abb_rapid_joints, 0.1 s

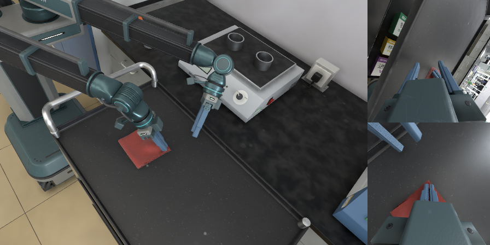R joints -24 182 182 8 -64 -20, 832 213 871, 35 29 -89, 67 -75 2, 2. L joints 22 187 226 42 -90 18, 865 323 904, 24 -62 -75, 55 -55 63, 50. Torso joints 595. Camera 1148 -79 1580, -39 46 -79, 66 74 11
T_ROB_R: MoveAbsJ [-24.2,182.0,182.0,7.7,-63.9,-19.6], vmax, fine, tool0;
T_ROB_R: g_MoveTo 1.8;
T_ROB_L: MoveAbsJ [21.6,186.7,226.4,41.5,-90.2,18.2], vmax, fine, tool0;
T_ROB_L: g_MoveTo 50.0;
Set_torso [594.8];

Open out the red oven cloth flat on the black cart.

T_ROB_R: g_MoveTo 0.0;
T_ROB_L: MoveAbsJ [21.6,186.7,226.4,41.6,-90.2,18.2], vmax, fine, tool0;
Set_torso [604.2];
